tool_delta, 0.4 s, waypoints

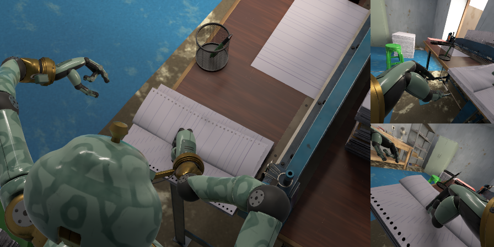R -35 1277 541, -27 91 31, 25 -25 94, 0, tips 18 37 67, 15 40 105, 5 36 62. L -214 1261 685, 70 57 -42, -51 0 -86, 19, tips 13 -17 104, 13 -62 105, 5 -36 62. Camera 1309, -1 91 42, 100 1 0

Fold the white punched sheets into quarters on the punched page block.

R523505507503502493500t501501501i499501500m500500500 L499500499500500500501t500500500i500499500m500500500
